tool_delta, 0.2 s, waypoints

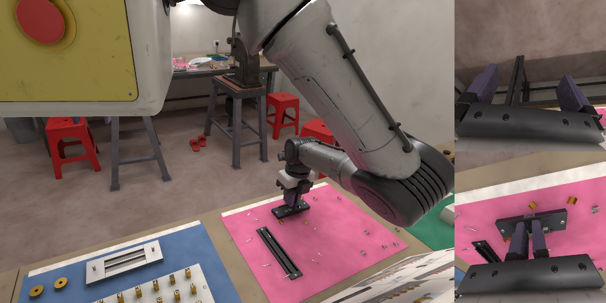R 213 513 597, 0 100 0, 91 0 42, 10. L -465 371 832, 0 100 0, 99 0 10, 94. Base. Camera 554, 2 51 86, 100 -3 0

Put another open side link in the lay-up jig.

R499500501500500500499 L500500500 B500500500
